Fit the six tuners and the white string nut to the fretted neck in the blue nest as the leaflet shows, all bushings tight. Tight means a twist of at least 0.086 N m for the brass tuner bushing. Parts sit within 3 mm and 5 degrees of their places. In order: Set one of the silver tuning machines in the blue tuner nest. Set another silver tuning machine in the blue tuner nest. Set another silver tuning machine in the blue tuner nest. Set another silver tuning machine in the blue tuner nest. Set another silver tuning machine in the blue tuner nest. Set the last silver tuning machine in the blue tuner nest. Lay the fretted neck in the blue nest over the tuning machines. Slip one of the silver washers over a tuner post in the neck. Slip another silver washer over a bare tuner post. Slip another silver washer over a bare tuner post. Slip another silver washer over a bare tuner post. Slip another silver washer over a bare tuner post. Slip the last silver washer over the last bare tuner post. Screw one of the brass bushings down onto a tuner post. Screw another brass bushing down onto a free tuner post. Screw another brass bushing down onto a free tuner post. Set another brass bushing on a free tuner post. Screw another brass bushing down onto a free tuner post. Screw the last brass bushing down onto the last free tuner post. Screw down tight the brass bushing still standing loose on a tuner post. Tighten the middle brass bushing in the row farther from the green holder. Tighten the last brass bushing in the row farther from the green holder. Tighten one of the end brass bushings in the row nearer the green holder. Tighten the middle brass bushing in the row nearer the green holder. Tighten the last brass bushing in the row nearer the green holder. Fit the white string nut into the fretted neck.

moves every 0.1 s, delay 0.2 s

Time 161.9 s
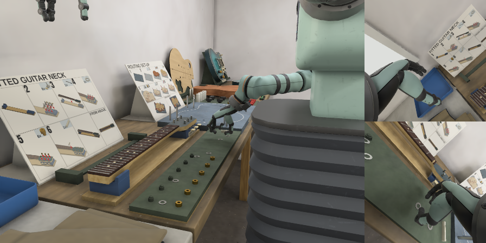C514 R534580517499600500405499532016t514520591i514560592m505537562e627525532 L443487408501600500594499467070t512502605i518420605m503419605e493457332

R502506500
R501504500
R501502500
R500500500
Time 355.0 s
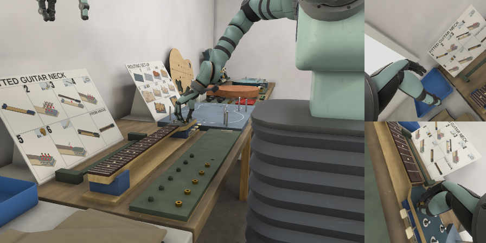C514 R502568530500600500402499481005t512530604i520546604m505548605e566466556 L443486409501600500594499467070t512502605i518420605m503419605e493457332

hold
R500499499
hold
R501500499
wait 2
R501500500500510500500
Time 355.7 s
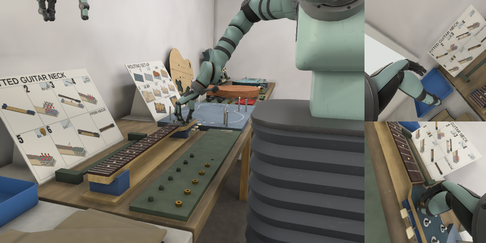C514 R502569530499600500402499481005t512530604i520546604m505548604e566467556 L443486409501600500594499467070t512502605i518420605m503419605e493458332

R501500500500522500500
R500500499500532500500
R500500500500538500500
R501500500500540500500t503510497i498496499e489513495
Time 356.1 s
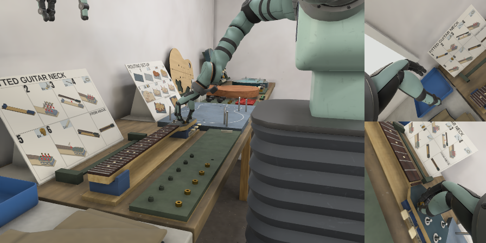C514 R502569530500600500400500503005t512530604i520546604m505548604e567469556 L443486408501600500594499467070t512502605i518420605m503419605e493458332

R501500499500541500500e483513492
R501500500500541500500e480514490
R501500500501541500500e478514488
R501500500501541500500e476513486
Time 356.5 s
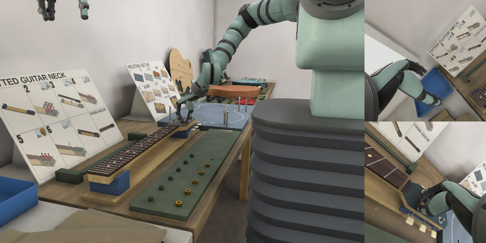C514 R502569530499600499420500560005t513530604i520547605m504548604e561475553 L443486408501600500594499467070t512502605i518420605m503419605e493457332

R501500499501539500500e476510484
R501500499501529499500e481507487
R501499500500519499500
R501500498500514500500e498515497
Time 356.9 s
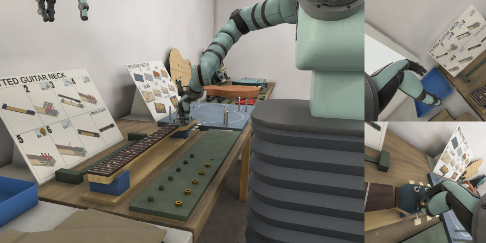C514 R502569531499600500467500594005t513530604i520547605m504548605e552478547 L443486408501600500594499467070t512502605i518420605m503419605e493457332

R500500496500512500500e516542501
R499500497500512500500e534572498
R500500499500512501500t502508497i499494498e539587484
R500499500501514501500e537594461
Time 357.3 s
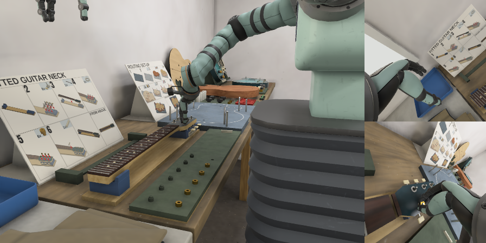C514 R501568530500600500488500599005t512531604i520548605m504549605e559496547 L443486408501600500594499467070t512502605i518420605m503419605e493457332

R501499501501518501500e526588438
R503500502501520500500t501505498i500498499e512566430
R504501501502520500500e499543434
R503500501502521500500t500505499i500499500m500495498e489525441
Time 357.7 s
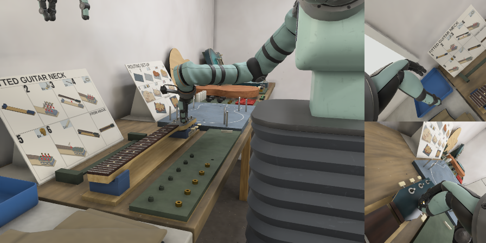C514 R501568530499600498512502599000t513534603i519544604m505549605e570531524 L443486409501600500594499467070t512502605i518420605m503419605e493457332

R503499501502523500500e482513445
R503500500502520500500e482505457
R503500500501511499500
R502499500t501506498
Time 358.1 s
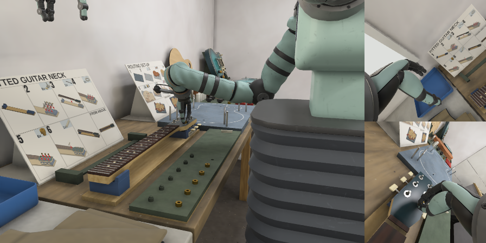C514 R502569531499600499543501590000t513534603i520544604m505548605e564538501 L443486408501600500594499467070t512502605i518420605m503419605e493457332

Ri499498500
hold
hold
hold
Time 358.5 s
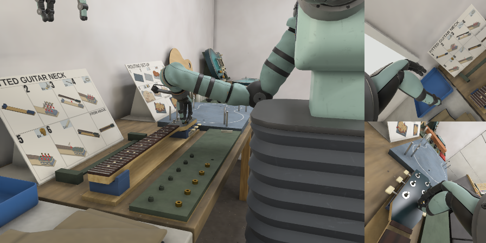C514 R502569530500600500548500588000t513534603i520544605m505547604e563538499 L443487408501600500594499467070t512502605i518420605m503419605e493457332

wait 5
Rt500505499i500498499m500497499
Rt500502500i500499500m500499500
Rt500499500i500501500m500501500
Ri500502500m500502500
Rt500498500i500503500m500502500
Rt500498500i500503500m500503500
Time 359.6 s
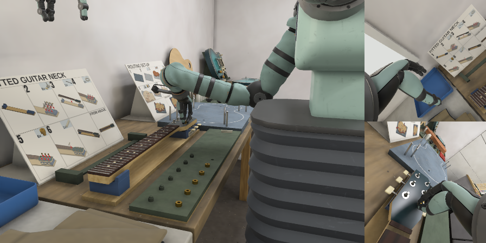C514 R502569530500600500548500588001t513533604i520545605m505548605e563538499 L443487408501600500594499467070t512502605i518420605m503419605e493457332

Rt500494500i500507500m500505500
Rt500492500i500512500m500507500
Ri500513500
Rt500495500i500507500
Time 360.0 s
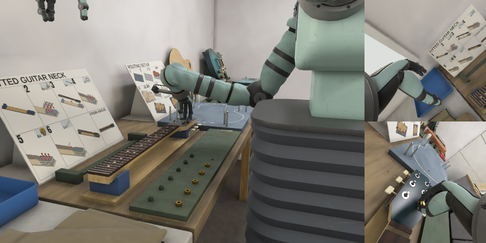C514 R502569531500600500548500588011t513528604i520551605m505553605e563538499 L443487408501600500594499467070t512502605i518420605m503419605e493457332

Ri500501500m501501500
Ri500498500
hold
hold
hold
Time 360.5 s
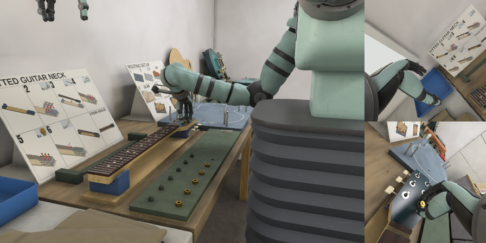C514 R502569531500600500548500588021t513523604i520557605m506556605e563538499 L443487408501600500594499467070t512502605i518420605m503419605e493457332

Rt500499501
R502499501
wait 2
R501499500500489501500
R501499501500476501500e521503525
R502499501500464500500e529501534
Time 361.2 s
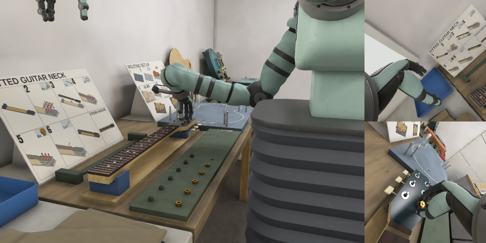C514 R502569531500600500546500589021t513522605i520557605m506556605e565539502 L443487408501600500594499467070t512502605i518420605m503419605e493457332

R501498501500455500500e535492553
R501499500500451500500e535479566
R502500500499451500500e532468566
R502499500498451500500
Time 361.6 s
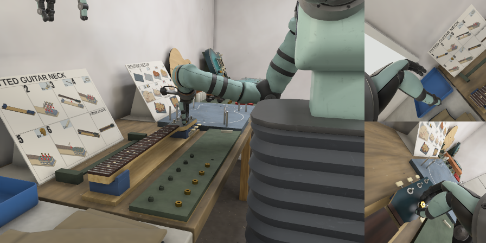C514 R501569531499600501489499599021t513522605i520557605m506556605e579535523 L443486408501600500594499467070t512502605i518420605m503419605e493457332

R502499500498450500500
R502499500499450500500
R502499500499451500500
R501498500499451500500
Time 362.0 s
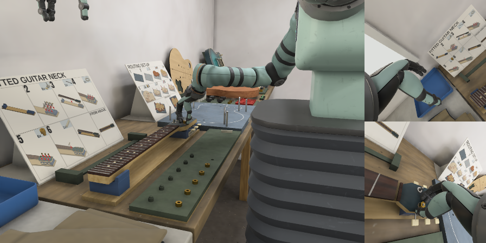C514 R502569531500600501424499565021t513523605i520556605m506556605e590518545 L443486408501600500594499467070t512502605i518420605m503419605e493457332

R501499500499451500500
R501499500498452500500
R501499500498454500500i501500501
R501499502499457500500
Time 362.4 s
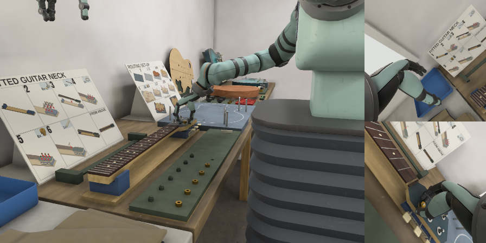C514 R502569530501600500401501486021t513522605i519556605m506556605e591501555 L443486408501600500594499467070t512502605i518420605m503419605e493457332

R500499503500458500500i501500501
R500499500499456500500
R501499499499453500500i500499500
R501499499499451500500
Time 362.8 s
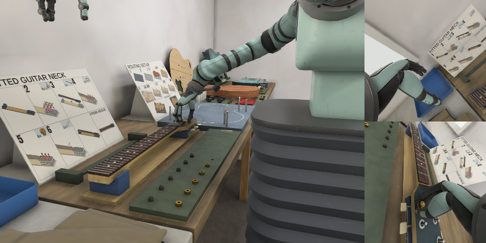C514 R502569530501600501424501435021t513522605i520556606m506556605e584497556 L443487408501600500594499467070t512502605i518420605m503419605e493457332

R500499498499450500500
R500499498500455500500
R500499499500465500500
R500498499500477499500
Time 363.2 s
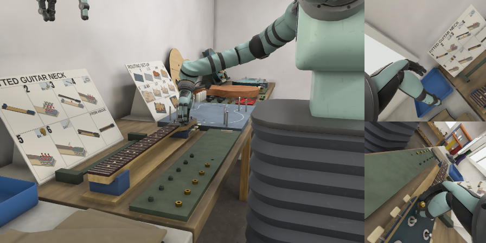C514 R502569530500600499488499401021t514523605i520556606m506556605e569501550 L443486409501600500594499467070t512502605i518420605m503419605e493457332

Rt498500500
R501499499501497500500
hold
R501498500500500500500t500506500i500494500m500496501
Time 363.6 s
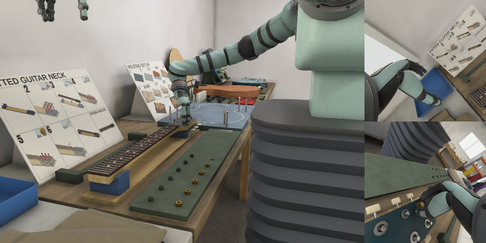C514 R502569530501600499516499401020t513523605i520556606m506556605e564501547 L443487408501600500594499467070t512502605i518420605m503419605e493457332

hold
Ri500493500m500495501
R501499499t500501499i499498499m500499499
Rt500505499i499498499m500498499
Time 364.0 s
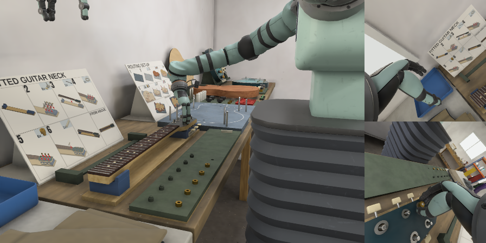C514 R502569530500600500516500401013t513527605i520551606m506553606e564501547 L443486409501600500594499467070t512502605i518420605m503419605e493457332

Rt501509497i499497498m499497498
Rt501510497i499496499
Rt501510497i499495499m500497499
R501498499500502500500
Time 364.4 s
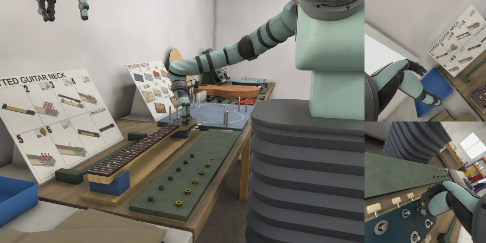C514 R502569530500600500516500401008t512529604i520549605m505550604e564501547 L443486409501600500594499467070t512502605i518420605m503419605e493457332

R501498499500512500500
R501499499500525500500
R501499499500538500500e530496513
R501499499500548501500
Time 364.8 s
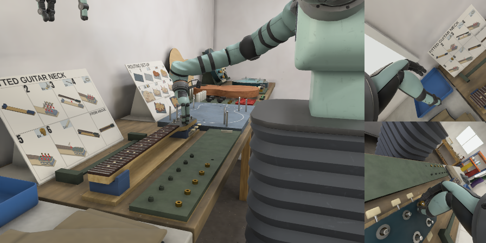C514 R502569530501600500496500400008t512529604i520548605m506550605e569501550 L443486409501600500594499467070t512502605i518420605m503419605e493457332

R501499500500551501500
R501499500500551500500
R501499500500548500500t503508498i500497499m499496498
R501499499500544501500e516492505
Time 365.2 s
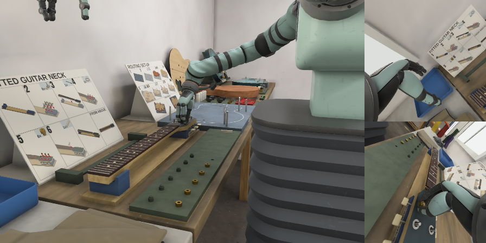C514 R502569530501600500429501430007t511529604i520548605m506550605e583496556 L444486409501600500594499467070t512502605i518420605m503419605e493457332

R501499497500542501500e521519495
R501499498500546501500e521539487
R501499501500550501500t501508497i499498499m500497499e513544481
R500499501501553501500t501507498e503544477
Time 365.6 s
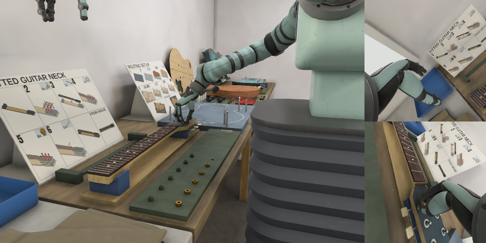C514 R502569530501600499400501491004t513531604i520546605m505550604e592502555 L443486409501600500594499467070t512502605i518420605m503419605e493457332

R500499500502554501500m500496499
R500499500502553500500i499497499
R500499500501553499500
R500498501502553499500
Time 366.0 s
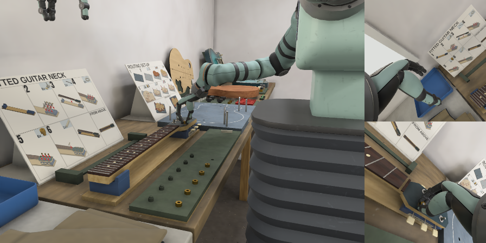C514 R502569530499600498425500566004t512531604i519547605m505550605e590521543 L443486408501600500594499467070t512502605i518420605m503419605e493457332

R501498501502553499500
R501498500502552499500
R501499499501547499500e461522426
R502499498501538498500
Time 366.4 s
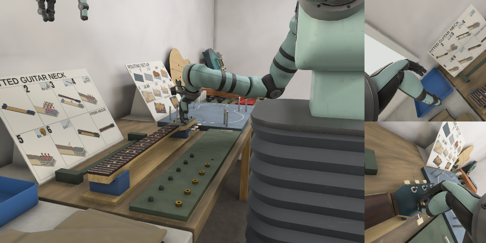C514 R502569531498600499496501600004t512531604i519546605m505549605e577538517 L443486408501600500594499467070t512502605i518420605m503419605e493457332

R503500498501526498500t501505499i500498500m500498499
Rt500501500i500499500m500499500
R502499500501502499500t500499500i500501500m500501500
R502499500t500498500i500502500m500501500
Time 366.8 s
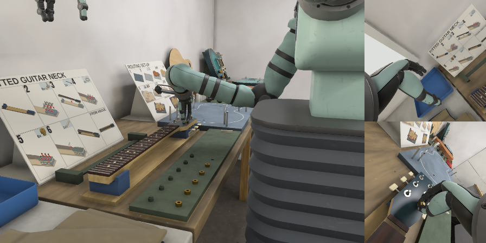C514 R502569531498600500535501594005t512531604i520546605m505550605e567540499 L443487408501600500594499467070t512502605i518420605m503419605e493457332

Rt500498500i500503500m500502500
Rt500497500i500503500m500503500
Rt501495500i500507500m500506500
Rt501495500i500509500m500504500
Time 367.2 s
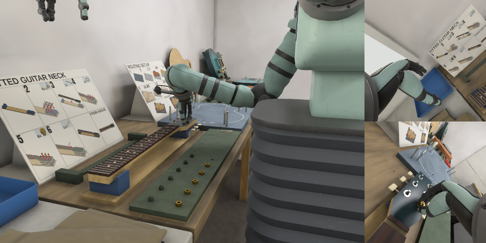C514 R502569531499600500535500594010t511528604i520549605m505552605e566540498 L443486408501600500594499467070t512502605i518420605m503419605e493457332

Rt501496500
Ri500503500
hold
Ri500499500m501500500
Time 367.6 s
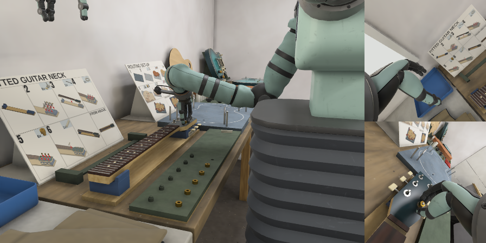C514 R502569531499600500535500594021t512523604i520557605m505556605e566540498 L443486408501600500594499467070t512502605i518420605m503419605e493457332

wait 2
R501498501500488500500
R501498501500473500500
R501499501500460501500
R502499501500451501500e538482569
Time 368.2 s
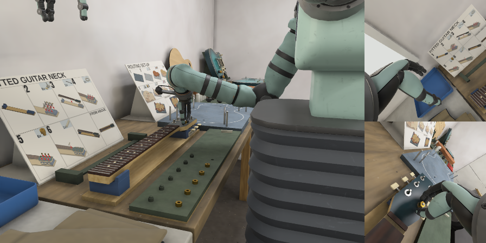C514 R502569531499600501516499599021t512523604i520556605m506556605e571540505 L443487408501600500594499467070t512502605i518420605m503419605e493457332

R503499500499447500500e537469573
R503500500499446499500e532460566
R502499500499445499500e528455556
R501499499498445500500e524453546
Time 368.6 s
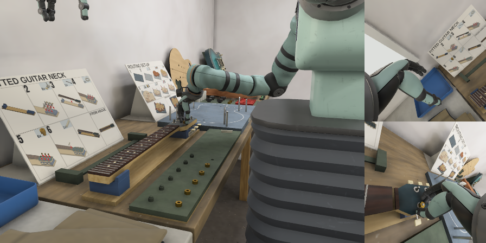C514 R502569531499600501442498581020t513523604i520556605m506556605e587529534 L443486409501600500594499467070t512502605i518420605m503419605e493457332

R501498499498446500500
R502499499498446500500
R501499500498449500500
R501499501498453500500i501500501
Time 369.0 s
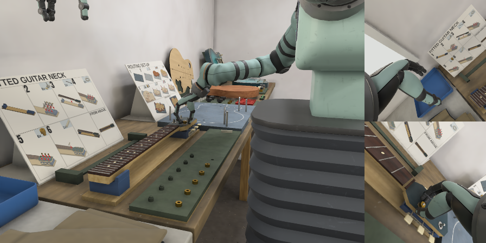C514 R502569530501600500401500512020t513523604i520556605m506556605e593509551 L443486408501600500594499467070t512502605i518420605m503419605e493457332

R501499502499456501500
R500499502500457501500m500501500
R500499501500455500500
R501499500499450500500
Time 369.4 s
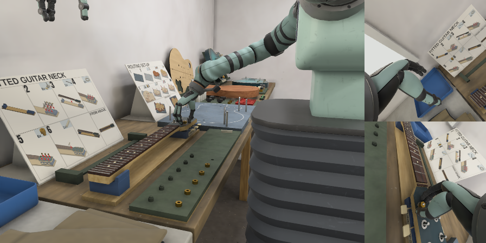C514 R502569530500600501416500445020t513523604i520556606m506556605e587497556 L443487409501600500594499467070t512502605i518420605m503419605e493457332

R501499499499447500500
R500499498499446499500
R500499498500445499500
R500499498500445500500
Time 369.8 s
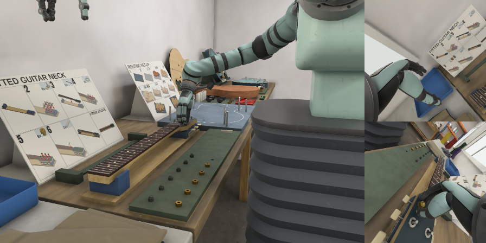C514 R502569530500600499480499402021t513523604i520556606m506556605e573501551 L443486409501600500594499467070t512502605i518420605m503419605e493457332

R500499499501449500500
R501498499501458499500
R502498499501470499500
R501498500501484500500
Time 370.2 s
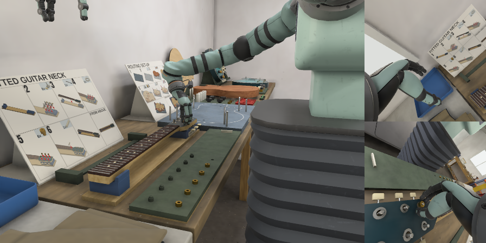C514 R502569530500600499552499414021t513523604i520556606m506556605e556502543 L443487408501600500594499467070t512502605i518420605m503419605e493457332

hold
hold
Rt500503500i500494499m500497500
R501499499t500504500i500493499m500496500
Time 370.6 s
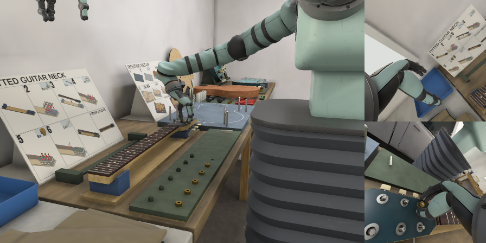C514 R502569530500600500563500422021t513523604i520556606m506556605e553501541 L443486408501600500594499467070t512502605i518420605m503419605e493457332

Rt500504500m500496500
Rt500504500i499495500m500495500
Rt500504500i499500500m500496500
Rt500504500m500495500
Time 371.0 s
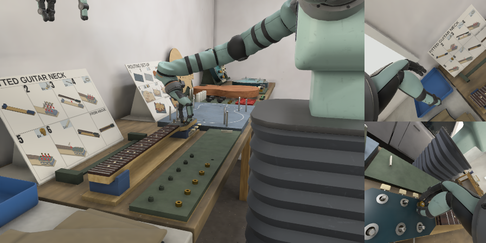C514 R502569530500600500563500422011t513527604i521550605m506552605e553501541 L443486408501600500594499467070t512502605i518420605m503419605e493457332

Rt500502499i500498499m500500499
Rt501506498i499495499m499499499
R501499500500504500500
R502498499500515500500t500504499i499496499e507498506
R502498499500528500500m500499500e517498513
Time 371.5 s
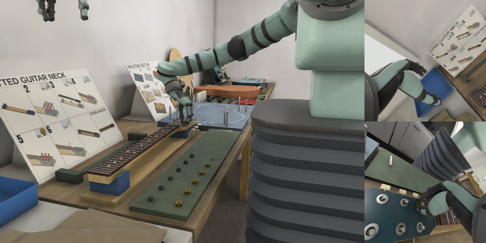C514 R502569530500600500562500422008t513528604i520549605m505549604e554501541 L443486408501600500594499467070t512502605i518420605m503419605e493457332

R501499500500541500500i500497499
R502499500500551500500t502505499
R502498500499554501500t503506498i500497499
R502499500499554501500t503507498i499496499m500499499
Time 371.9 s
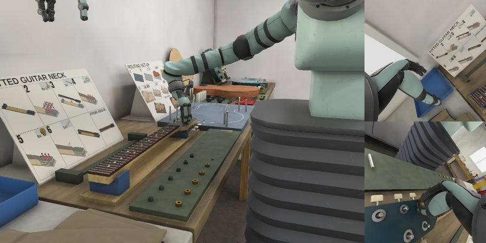C514 R502569530501600501507501400008t511528604i520548605m505549604e566501549 L443487409501600500594499467070t512502605i518420605m503419605e493457332

R502499500500554501500t504508498m500498499
R501499499500553501500t504508498i499495499m500497499e533486513
R501499499500549501500e522482510
R502499499499546501500t503507498i499495498m500497499e517492505
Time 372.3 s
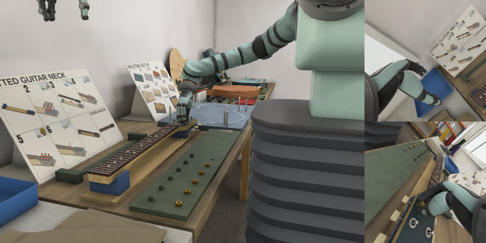C514 R502569530501600501439501421005t512530604i520548605m505548604e583498555 L443486409501600500594499467070t512502605i518420605m503419605e493457332

R501499497499545501500e521518496
R501499497499545501500e521537487
R501499499500548501500e514542481
R501499499501552501500
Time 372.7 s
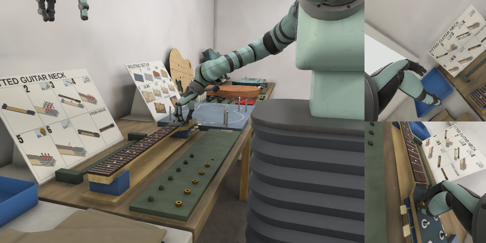C514 R502569530501600499402501480003t511531604i520547605m505547604e592503554 L443487409501600500594499467070t512502605i518420605m503419605e493458332

R501499498501555501500
R500498498501555500500
R500498499502555500500
R500499499502554500500
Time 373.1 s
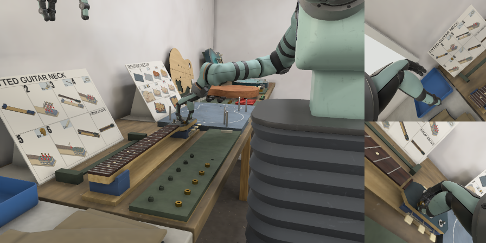C514 R502569531499600498423501564003t512531604i520547605m505547604e591522542 L444486409501600500594499467070t512502605i518420605m503419605e493457332

R500498499501554500500
R500498499501555499500t504507498
R500499499502549499500
R501499498502539499500
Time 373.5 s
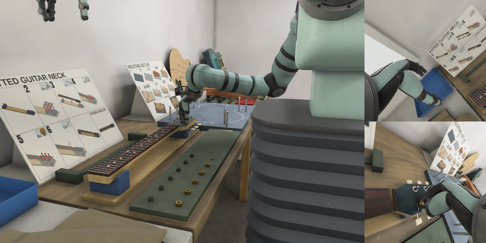C514 R502569531498600498485501599004t512531604i520547605m505547604e576539515 L443486409501600500594499467070t512502605i518420605m503419605e493457332

R501499498501526499500t502504499i499497499m500499500
R501499499501511499500t499500500i500499500m500500501
Rt500499500i500501500m500501500
Rt500498500i500501500m500502500
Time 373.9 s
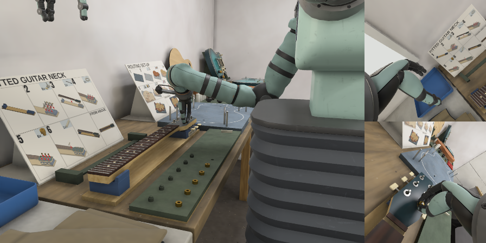C514 R502569531499600499535501594004t512531604i520548605m505547604e566540498 L443487408501600500594499467070t512502605i518420605m503419605e493457332

Rt501498500i500502500m500503500
Rt501497500i500503500m500503500
Rt501493500i500506500m500506500
Rt502493501m500505501
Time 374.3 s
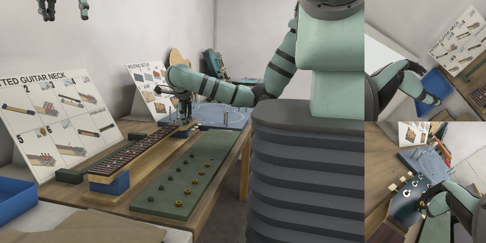C514 R502569531499600500535500594008t511529604i520550605m505549604e566540498 L443486408501600500594499467070t512502605i518420605m503419605e493457332

Rt501496501i500504500m500504501
R502499500m500502501
Ri500501500
Rm500501500
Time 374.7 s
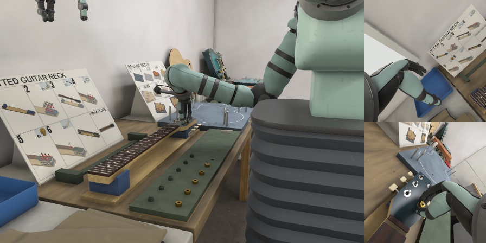C514 R502569531499600501535500594020t512522605i520555605m505555605e566540498 L443487408501600500594499467070t512502605i518420605m503419605e493457332

hold
hold
R501498501500488500500
R501498501500473500500
R501499501500460500500
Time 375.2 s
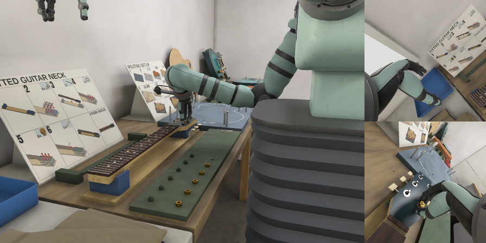C514 R502569531499600500533500595021t513523605i520556605m505556605e568540501 L443487408501600500594499467070t512502605i518420605m503419605e493457332

R501499501500451500500
R502499501499447500500e538470573
R503499500498446500500e535459569
R502499500498446500500e530455558
